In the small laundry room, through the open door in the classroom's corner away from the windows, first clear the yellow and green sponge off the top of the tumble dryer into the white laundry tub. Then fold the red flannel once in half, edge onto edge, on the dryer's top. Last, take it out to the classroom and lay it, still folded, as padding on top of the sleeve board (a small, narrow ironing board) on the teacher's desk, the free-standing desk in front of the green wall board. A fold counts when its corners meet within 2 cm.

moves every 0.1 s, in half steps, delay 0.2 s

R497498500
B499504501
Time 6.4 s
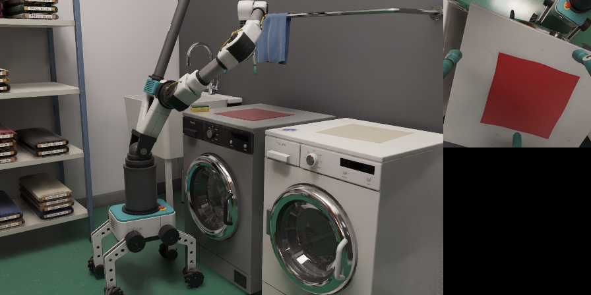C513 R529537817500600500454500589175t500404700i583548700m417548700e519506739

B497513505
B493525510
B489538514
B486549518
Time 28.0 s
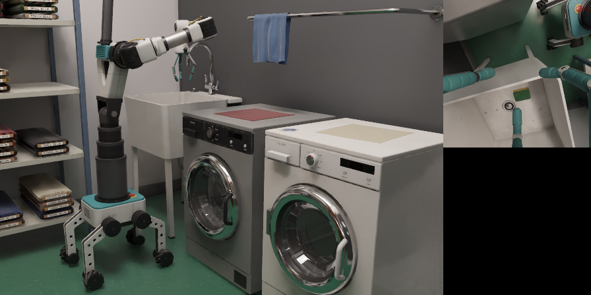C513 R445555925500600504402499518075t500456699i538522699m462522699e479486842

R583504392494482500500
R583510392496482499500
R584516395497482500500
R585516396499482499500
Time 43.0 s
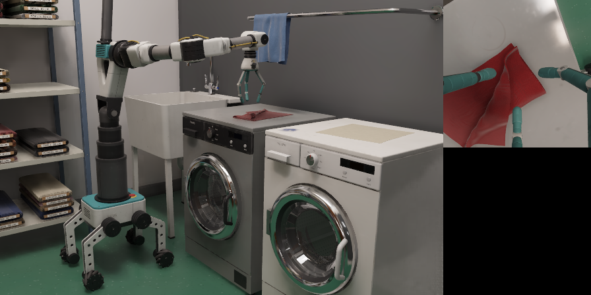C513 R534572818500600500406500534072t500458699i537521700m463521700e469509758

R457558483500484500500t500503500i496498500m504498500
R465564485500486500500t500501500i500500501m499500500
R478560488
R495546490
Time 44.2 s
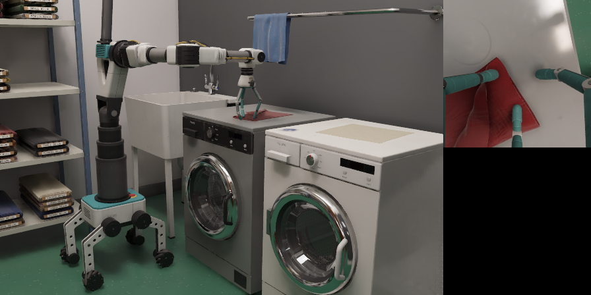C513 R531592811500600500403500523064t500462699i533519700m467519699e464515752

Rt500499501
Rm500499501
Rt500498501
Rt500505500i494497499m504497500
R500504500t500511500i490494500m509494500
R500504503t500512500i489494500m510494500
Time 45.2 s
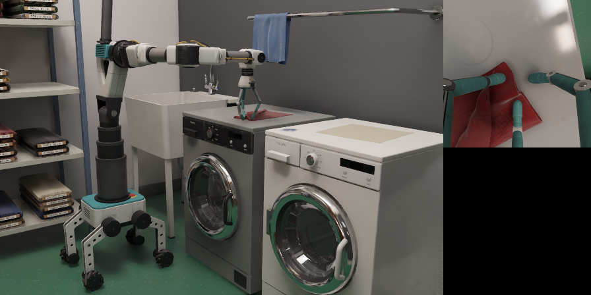C513 R531592812500600501403500523039t500475700i521512700m475515699e464515752

Rt500505500i495497500m510493500
R499504504i498499499m501498499
Rt500508497i490494496m509493496
R500504503t500515495i483490493m517489493
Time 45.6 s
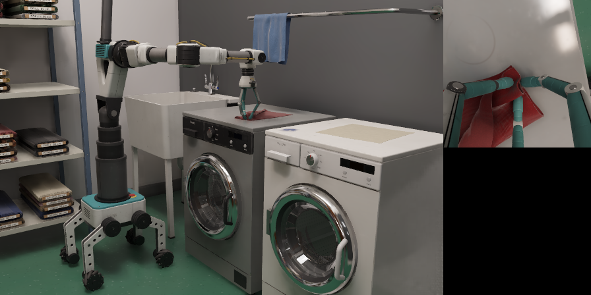C513 R532592812500600501403500523018t500487700i511506700m484511700e465515753

R500504503t500518493i480488491m521486492
R500502503t500516494
R500502503
R500502506
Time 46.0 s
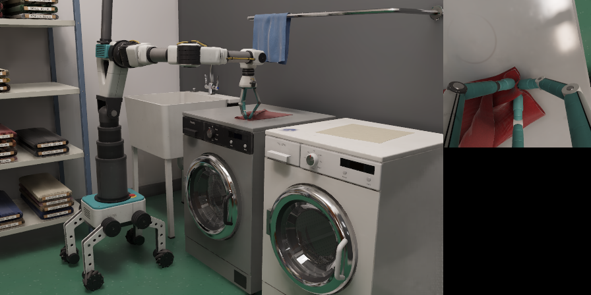C513 R532592813500600500403500523009t500490698i506504698m487509698e465515753

R500502506
hold
R500502503
hold
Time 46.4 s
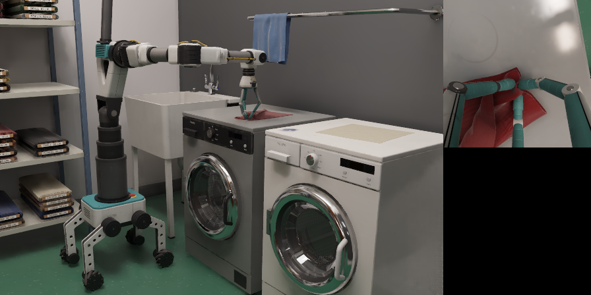C513 R533592813500600500403500523009t500490698i506504698m487509698e466515754

hold
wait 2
R500486506t500513495i485491493m515489494
R505466510t500511496i487492494m513491495
R509442516500498500500t500510497i488492495m512492496
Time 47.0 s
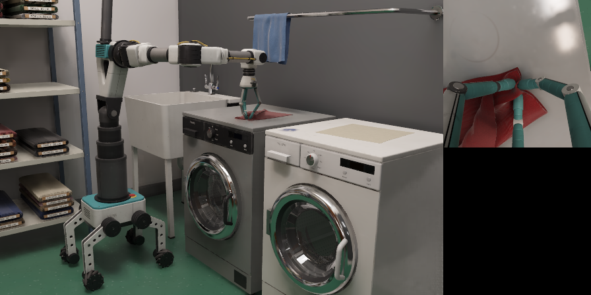C513 R533592814500600500403500523009t500491698i506504698m487509698e466515754

R510422519t500509497i490493496m510492496
R505408521501496499500t500508498i492493497m510493497
R503400521499496499500i493494497m509493497
R498386523499494499500t500508498
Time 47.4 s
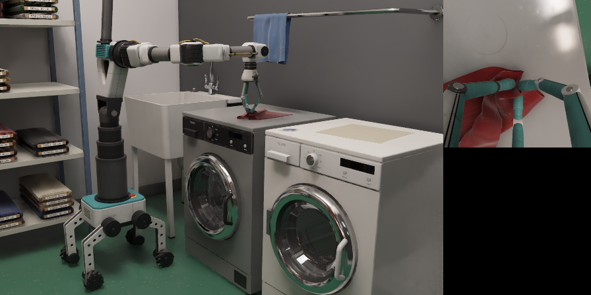C513 R535583816500600500403500522008t500490698i504504698m487509699e468513756

R494376524500492500500
R488368522500490500500
R484366524500488500500
R479368529500484500500e512446532
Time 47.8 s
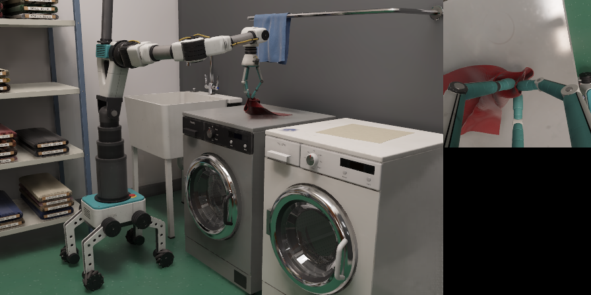C513 R535564820500600500402500519008t500490699i504504698m487509699e470509760

R472374540499478501500e510438536
R462386552500470500500e510444536
R451404564499462499500i494495498
R443428572500458500500
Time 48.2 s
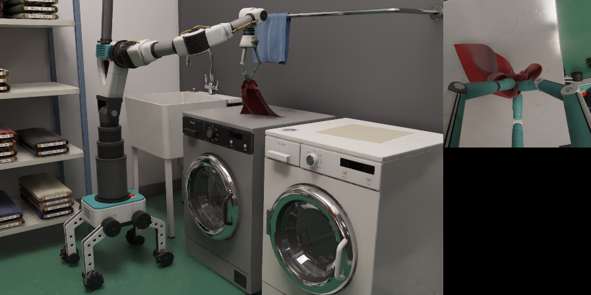C513 R532542825500600501400500508008t500490699i503504697m487509699e472501764

R438446576499456501500
R438460578499456501500
R438466578500454500500e507472531
R438468578500454500500e505466531
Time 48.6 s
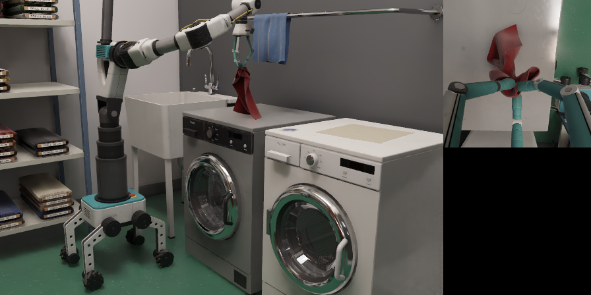C513 R523530837500600500401500484008t500490699i502504698m486508699e474494771

R436466577501454501500e500460530
R438468576501456501500e501458535
R439468577501456501500e502462540
R439468577500456500500e499456543
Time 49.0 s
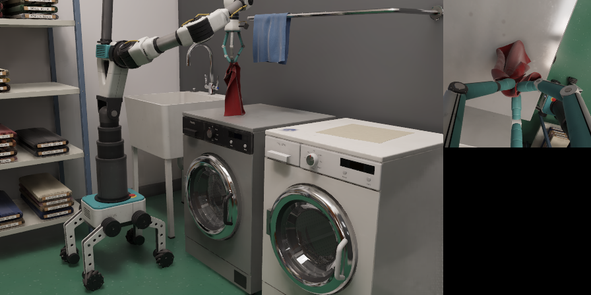C513 R513525850500600500409500458008t500490699i502504697m485507699e475488777

R438468578500454500500e500458545
R438468578500454500500e500462548
R438468578501454501500e503472551
R439468577501456501500e503474554
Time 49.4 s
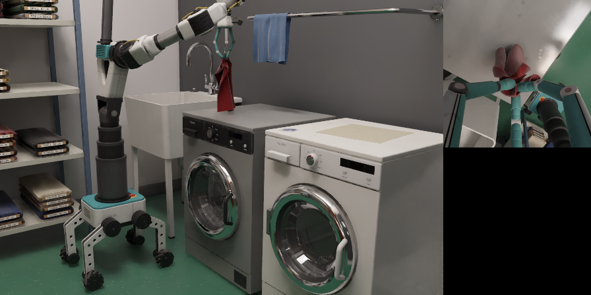C513 R503520864500600500424500435008t500491699i502504697m485507699e475480785

R439468577501456501500e499470552
R440468573500458500500e491462549
R446470567501460499500e491466546
R455476553500468500500i496494498e494476537
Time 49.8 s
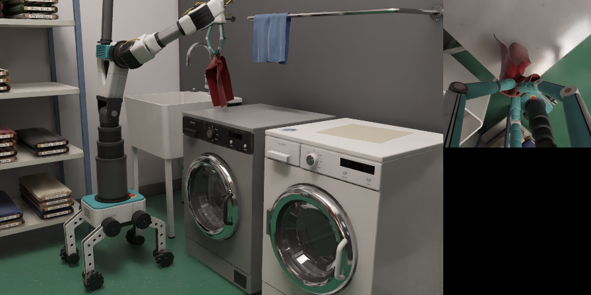C513 R494515877500600500443500418008t500491699i501505697m484506699e475474795

R468484539501478501500
R481490521501488501500
R491494510
hold
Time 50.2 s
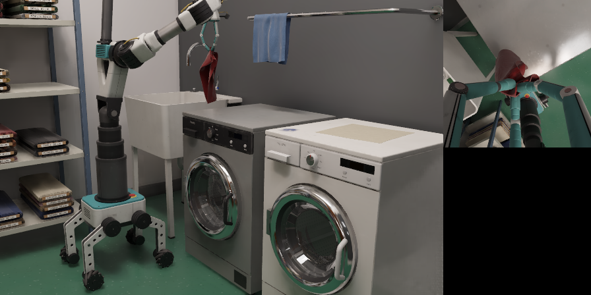C513 R487512886500600500459500409008t500491699i501505697m484506699e474468803

hold
hold
hold
hold
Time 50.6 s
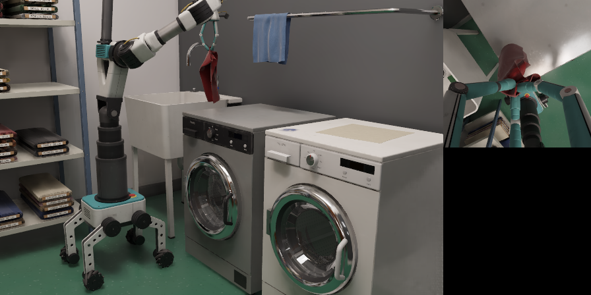C513 R486512887500600500460500408008t500491699i501505697m484506699e474468804

hold
hold
R494498500496498496500
R494498500491498492500e491482510
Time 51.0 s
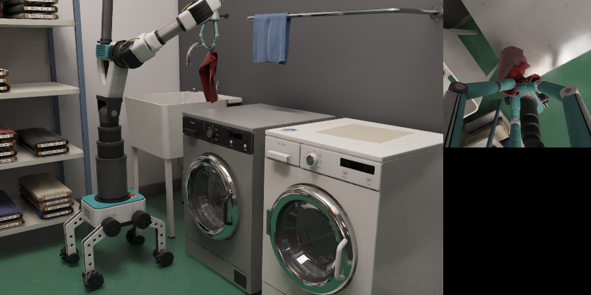C513 R486512887500600500460500408008t500491699i501505697m484506699e474468804

R493500505485500487500e480466522
R492500506478500483500e475458534
R490502508473500479500e470452546
R492504509470500476500e466450553
